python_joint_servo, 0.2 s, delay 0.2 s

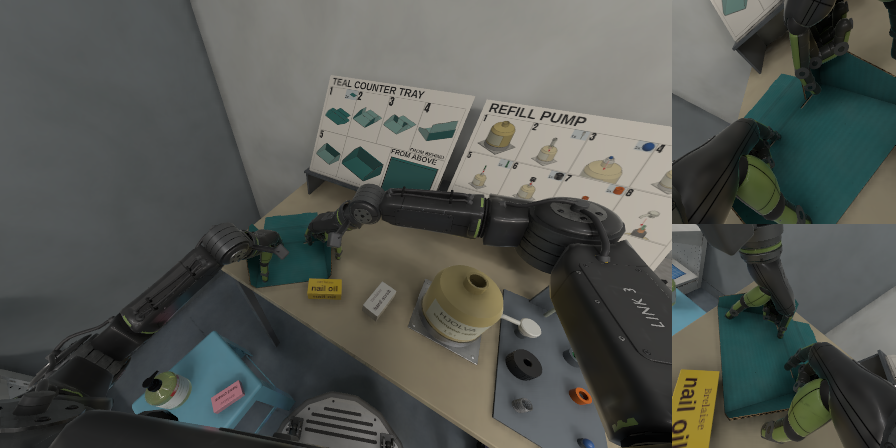R joints 87 13 -101 86 83 -41 9, 481 99 855, -1 1 -100, 40 92 1, 52, tips 15 1 125, 16 93 125, 7 43 74, -10 40 66, -21 39 59. L joints 18 44 -25 121 29 -81 36, 455 241 812, 1 0 -100, -100 5 -1, 73, tips 15 14 122, 16 -105 124, 6 -44 75, -10 -40 67, -22 -39 60. Torso joints 371. Base. Head 8 45. Camera 100 11 1342, 70 10 -71, 14 -99 0
right.servo_j([1.518, 0.235, -1.757, 1.498, 1.447, -0.718, 0.165])
right.gripper.move(0.052)
right.move_thumb(0.015, 0.001, 0.125)
right.move_index(0.016, 0.093, 0.125)
right.move_middle(0.007, 0.043, 0.074)
right.move_ring(-0.010, 0.040, 0.066)
right.move_little(-0.021, 0.039, 0.059)
left.servo_j([0.323, 0.761, -0.432, 2.111, 0.501, -1.419, 0.624])
left.gripper.move(0.073)
left.move_thumb(0.015, 0.014, 0.122)
left.move_index(0.016, -0.105, 0.124)
left.move_middle(0.006, -0.044, 0.075)
left.move_ring(-0.010, -0.040, 0.067)
left.move_little(-0.022, -0.039, 0.060)
torso.move(0.371)
base.move(0.000, 0.000, 0.000)
head.move(0.138, 0.786)

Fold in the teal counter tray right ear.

right.servo_j([1.569, 0.248, -1.824, 1.618, 1.343, -0.677, 0.057])
right.gripper.move(0.051)
right.move_index(0.015, 0.092, 0.125)
left.servo_j([0.295, 0.759, -0.443, 2.099, 0.481, -1.389, 0.627])
left.gripper.move(0.058)
left.move_thumb(0.020, 0.008, 0.123)
left.move_index(0.018, -0.106, 0.123)
left.move_little(-0.021, -0.039, 0.060)
torso.move(0.369)
head.move(0.136, 0.786)
